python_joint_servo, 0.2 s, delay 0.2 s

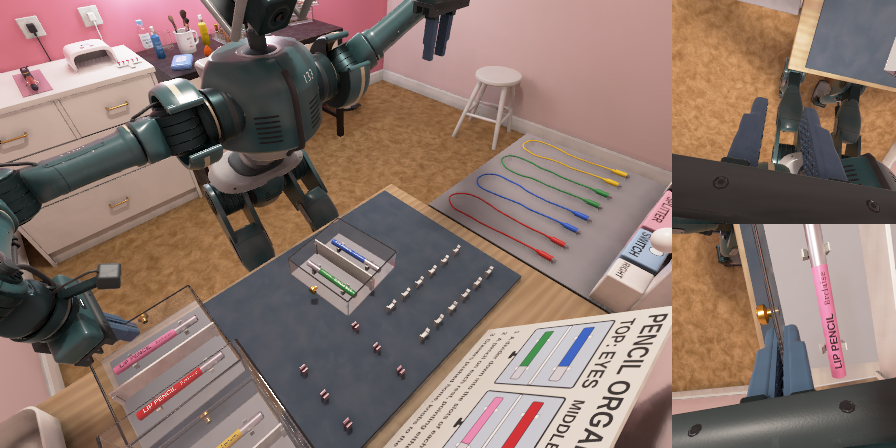R joints 106 88 -94 90 -68 108 -83, 346 -477 124, -14 34 -93, 99 4 -14, 3. L joints 147 50 -101 102 -46 114 -122, 323 235 355, 0 0 -100, 0 -100 0, 28. Torso joints 254. Base. Camera 761 -393 599, -56 45 -70, 65 76 -3
right.servo_j([1.844, 1.531, -1.640, 1.569, -1.192, 1.893, -1.448])
right.gripper.move(0.003)
left.servo_j([2.565, 0.878, -1.755, 1.777, -0.798, 1.995, -2.127])
left.gripper.move(0.028)
torso.move(0.254)
base.move(0.000, 0.000, 0.000)

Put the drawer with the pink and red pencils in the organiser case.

right.servo_j([1.846, 1.521, -1.632, 1.561, -1.188, 1.884, -1.427])
right.gripper.move(0.000)
left.servo_j([2.565, 0.879, -1.755, 1.777, -0.798, 1.995, -2.127])
